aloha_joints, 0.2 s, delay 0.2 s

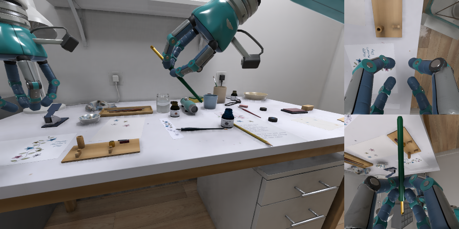R joints 73 33 -42 105 -98 70 133, 464 38 952, 13 72 -68, -61 59 52, 13, tips 0 -12 122, 12 0 123, 0 14 122, -13 0 123. L joints 75 79 -55 121 -80 94 -54, 401 305 888, 0 0 -100, -40 -91 1, 32, tips 0 23 123, 22 0 123, 0 -22 123, -22 0 123. Torso joints 311. Base. Head 6 17. Camera 172 10 945, 95 10 -29, 11 -99 0
[1.304, 1.378, -0.962, 2.107, -1.403, 1.648, -0.947, 0.25, 0.000, 0.023, 0.123, 0.022, 0.000, 0.123, 0.000, -0.022, 0.123, -0.022, 0.000, 0.123, 1.283, 0.581, -0.727, 1.825, -1.710, 1.225, 2.321, 0.10, 0.000, -0.012, 0.122, 0.012, 0.000, 0.123, 0.000, 0.014, 0.122, -0.013, 0.000, 0.123, 0.311, 0.000, 0.000, 0.000, 0.106, 0.297]

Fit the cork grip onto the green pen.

[1.306, 1.247, -1.008, 1.978, -1.487, 1.644, -0.968, 0.26, 0.000, 0.023, 0.123, 0.022, 0.000, 0.123, 0.000, -0.022, 0.123, -0.022, 0.000, 0.123, 1.304, 0.554, -0.732, 1.739, -1.697, 1.220, 2.265, 0.00, 0.000, -0.004, 0.118, -0.002, 0.002, 0.115, -0.002, -0.001, 0.114, 0.004, 0.002, 0.114, 0.311, 0.000, 0.000, 0.000, 0.105, 0.298]
